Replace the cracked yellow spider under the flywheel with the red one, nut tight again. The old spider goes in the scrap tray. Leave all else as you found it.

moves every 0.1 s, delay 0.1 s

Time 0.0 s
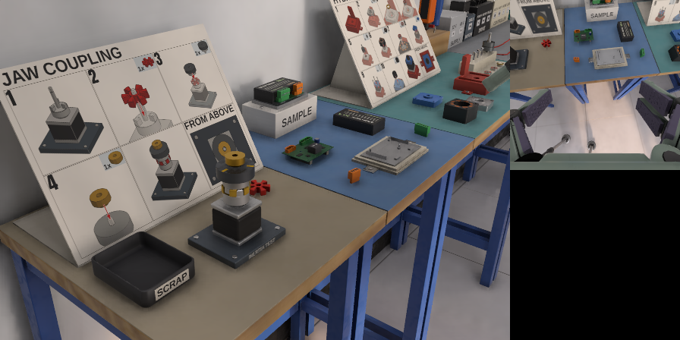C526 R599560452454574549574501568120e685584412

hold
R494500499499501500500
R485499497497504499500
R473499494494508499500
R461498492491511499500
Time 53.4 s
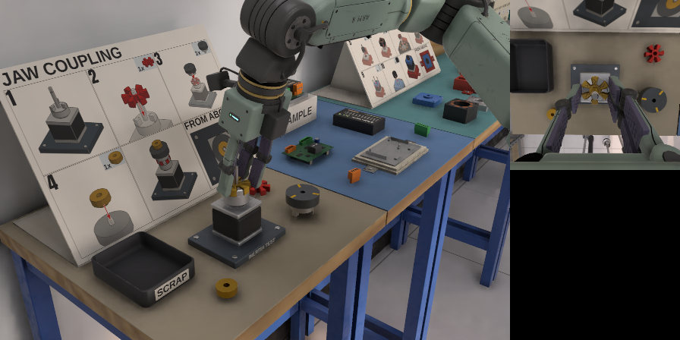C526 R496589428477596519564500577041e581537472

R500482500
R500479500
R500476500
R500478500
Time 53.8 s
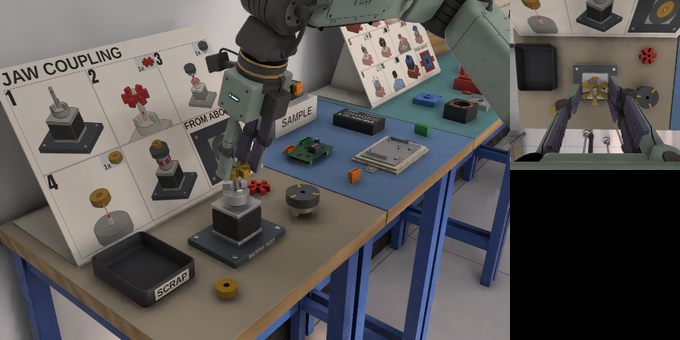C526 R496581428477596519564500577041e581534471

R500483500
R500489500
hold
hold
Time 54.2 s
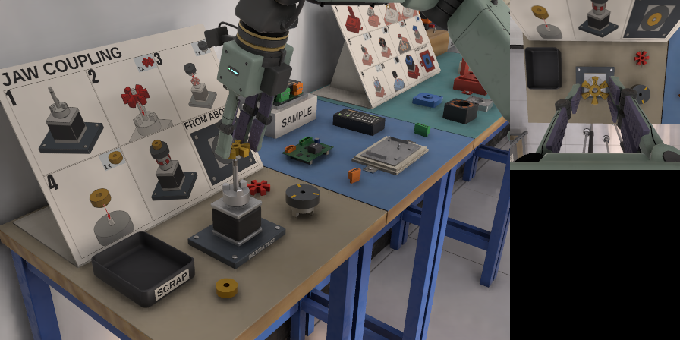C526 R496573428478596519564500577041e581531470

hold
R492501495e489503499
R483501489e474509498
R472502482e460510493
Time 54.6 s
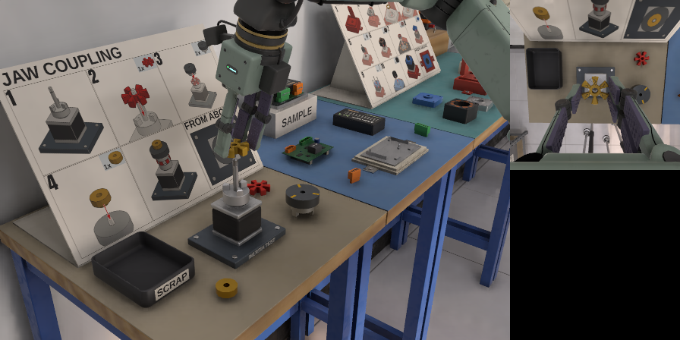C526 R495573427477596519564500577041e580531469

R463503476e455504486
R459505472e455498479
R458507471e456499476
R461516473
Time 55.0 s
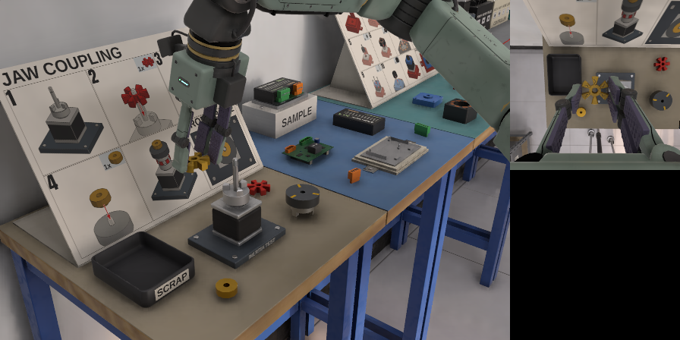C526 R480575417478596519565500576041e561533463

R465527476
R475537483
R485540490
R494533496
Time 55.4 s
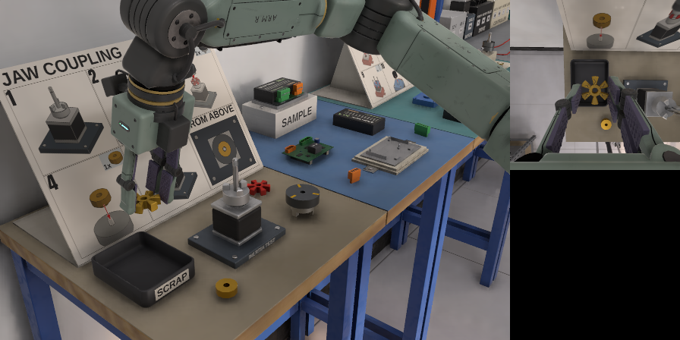C526 R465586407478596519565499576041e545537455

R498523499
R500512500
hold
hold
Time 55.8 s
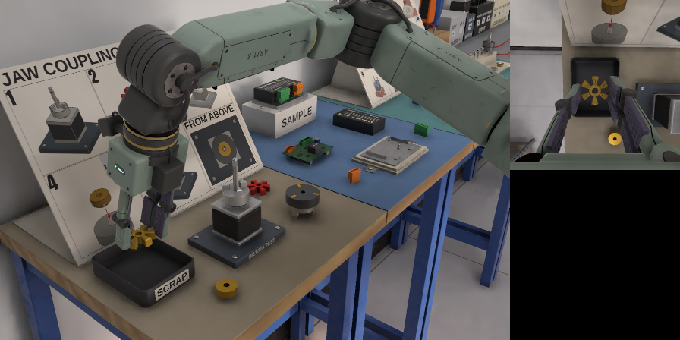C526 R463596406477596519564500576041e543542456

hold
R501509499
R501519498
R500525498
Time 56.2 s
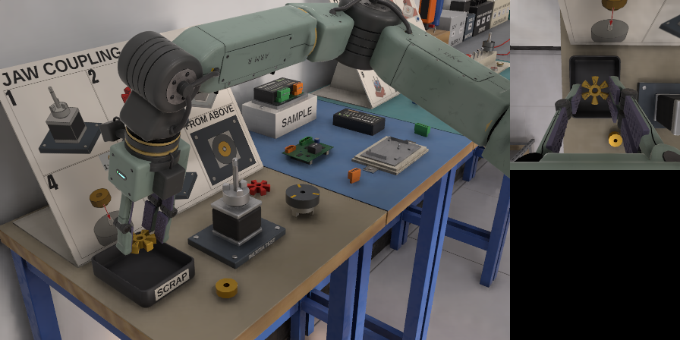C526 R464599405478596519564500576041e543542456

R500524499
R501520500
R500513500
R500506500
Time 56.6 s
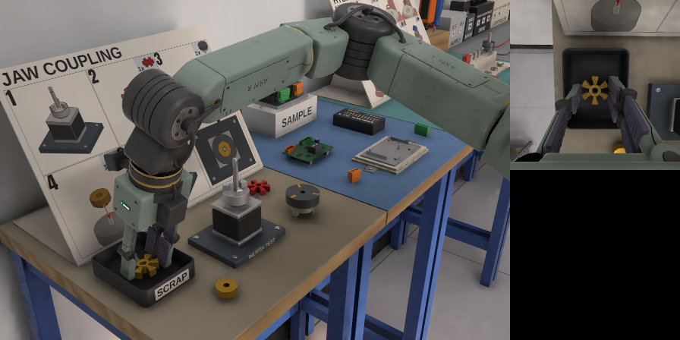C526 R464609405477596519564500576041e542547457

hold
hold
R500500500500501500515
R500500500500501500509
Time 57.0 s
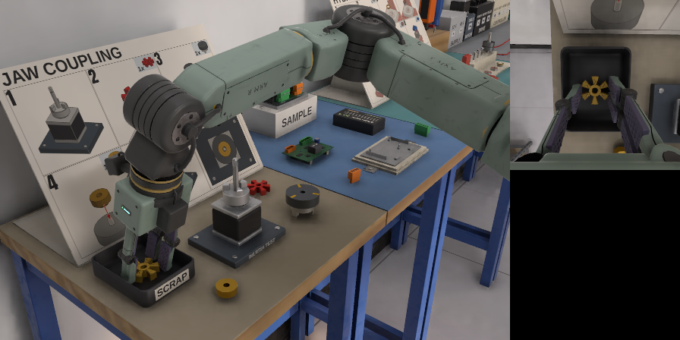C526 R464610405477596519565500576041e542547457

hold
hold
R500498500
R500490500
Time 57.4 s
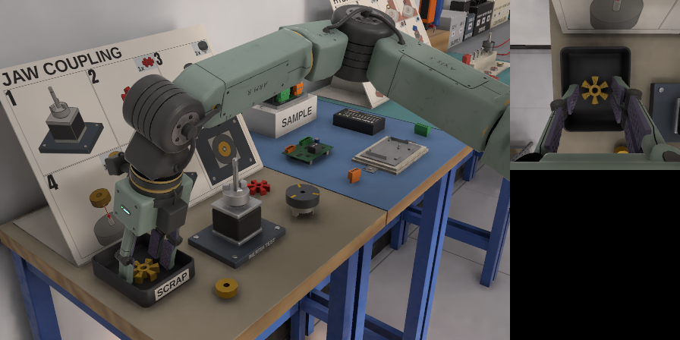C526 R464610405478596519565500576050e542547457

R500480500500500500514
R500466500500502500500
R500455501500504499500
R500449501500506499500
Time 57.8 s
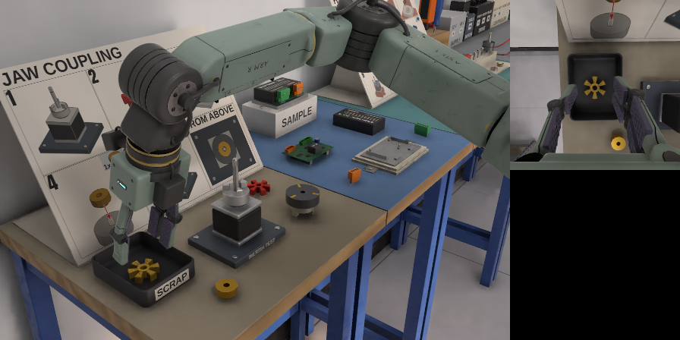C526 R464598405478596519567500575059e543543456

R502449504500507500500e503479492
R509453514500508500500
R516462525499508499500
R523474536499507499500
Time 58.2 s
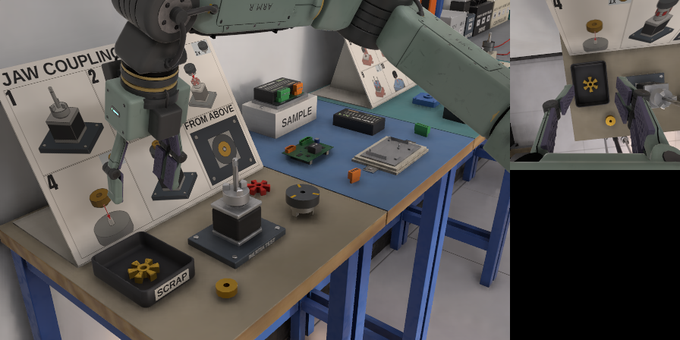C526 R467577409481596521574500567064e546534454

R527487542500506500500
R528496544500505500500
R529499546500504499500
R529500545500504499500e538508521
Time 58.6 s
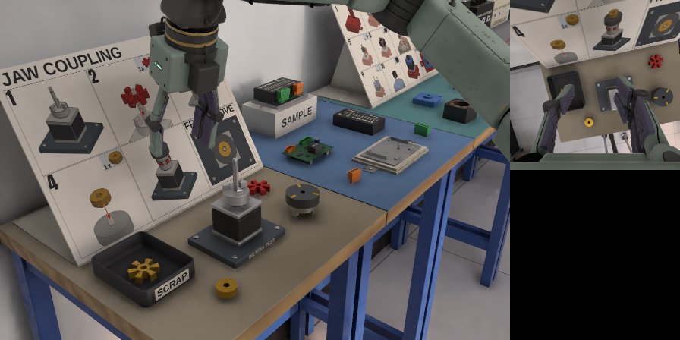C526 R478571427482596522580501560064e561531462

R530500546500504499500e539509519
R529501545500504499500e538509516
R529502545500504499500
R529507544500504499500
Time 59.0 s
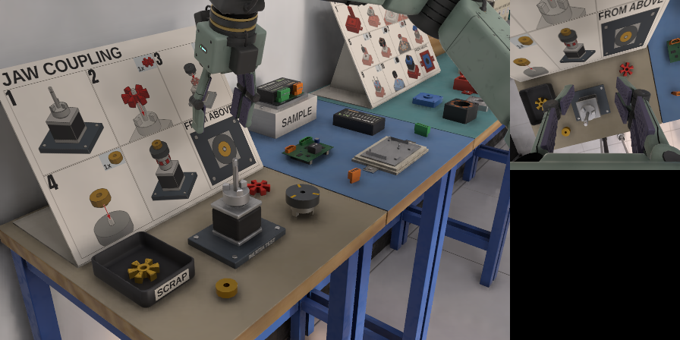C526 R491572448484596522583501556064e578534471

R527513541500505499500
R523526534500506499500
R518538527500507500500
R510544516500506500500
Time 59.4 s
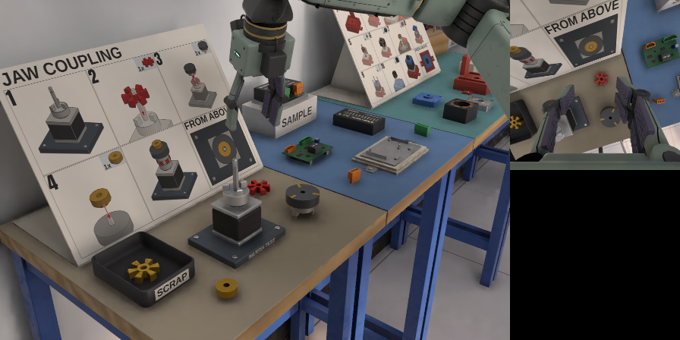C526 R502580464487596523587500549064e594540475

R505546507500506499500e504521506
R501536501500504499500e499518505
R500524500500503500500
R500511499
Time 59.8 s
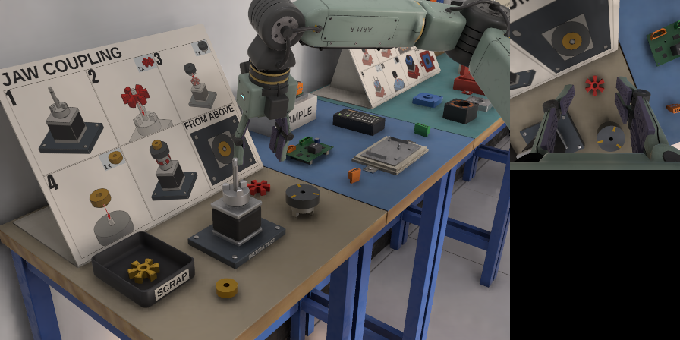C526 R504597467489597524591500542064e597549478

hold
hold
hold
R500507500
R500515501
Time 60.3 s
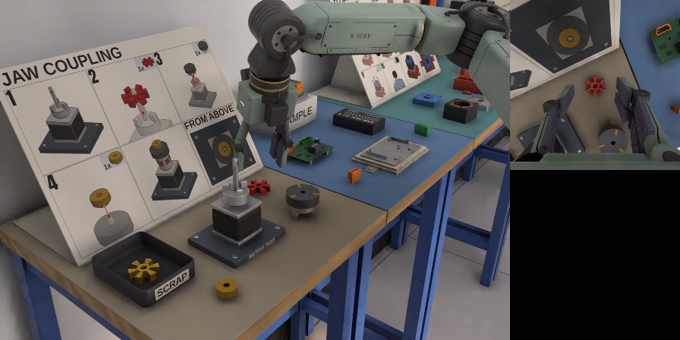C526 R504599467489597524591500541064e597550478

R500521501
R500521500500499500500
R501517499
R501513500
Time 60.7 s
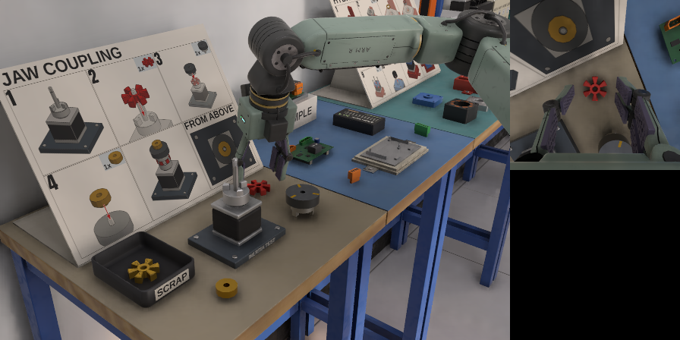C526 R504607467489597524591500542064e597554479

R500507500
hold
hold
R500500500500500500466
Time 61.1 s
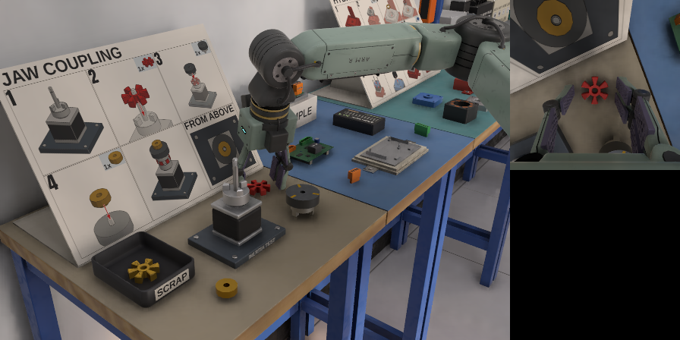C526 R504611467489597524591500542064e597556479

hold
hold
hold
hold
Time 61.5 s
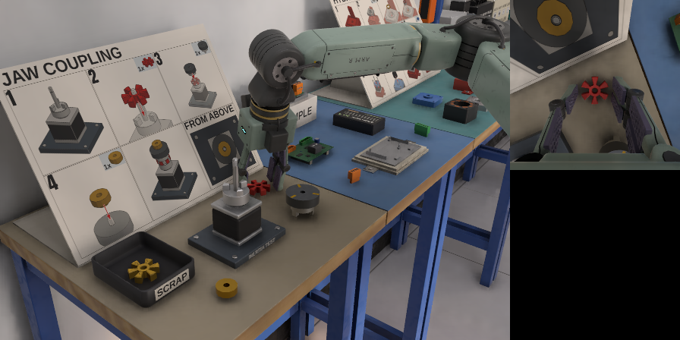C526 R504611467489597524591500542049e597556479

hold
hold
hold
R500498500
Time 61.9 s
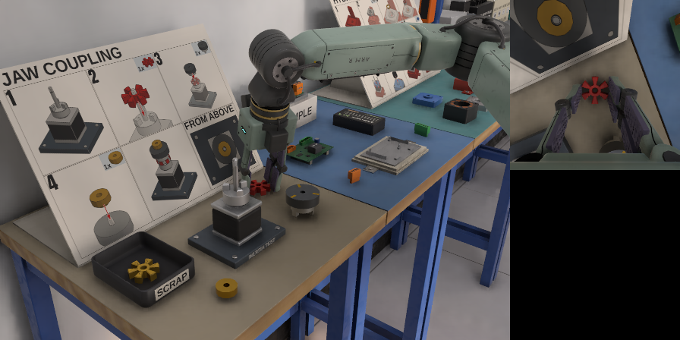C526 R504611467489597524591500542041e597556479

R500491500
R500483500
R500480500
R500481501
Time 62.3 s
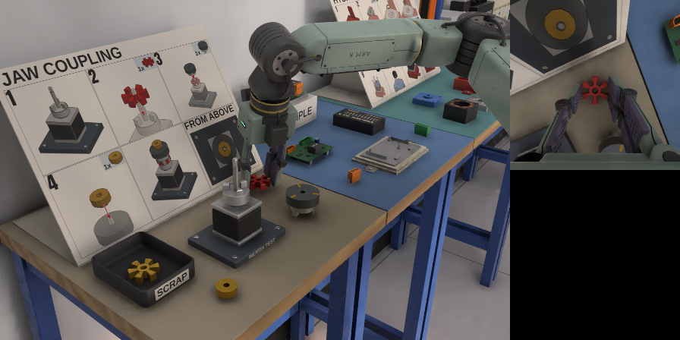C526 R504607467489597524591500542041e597554479

R500489500
R500497500
hold
hold
R500492500
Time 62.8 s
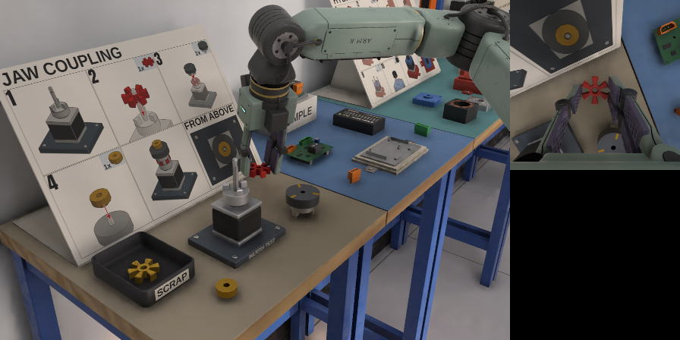C526 R504602468489597524591500542041e597551478

R500481500
R500469500500498500500
R500460500500496500500
R500454499500494500500
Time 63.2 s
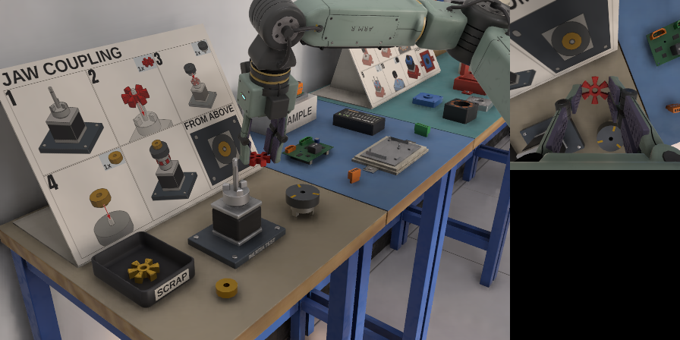C526 R504594467488596524590500543041e597547478

R499453495500492500500e497485495
R496458483500489499500
R493468470500487499500
R491479459500488500500
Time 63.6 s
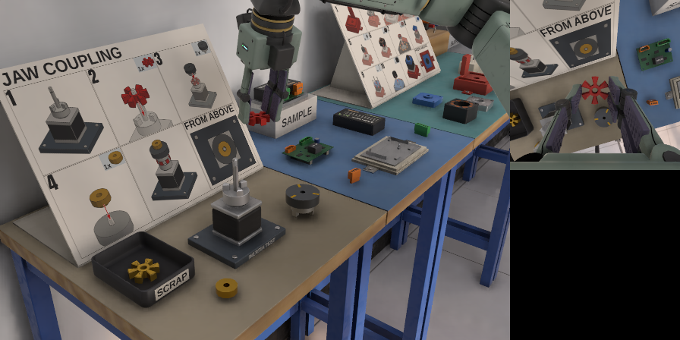C526 R504574464486597522584500554041e596540475

R490489454500489500500
R489495451500489500500
R490498452499490500500
R491500456499491500500
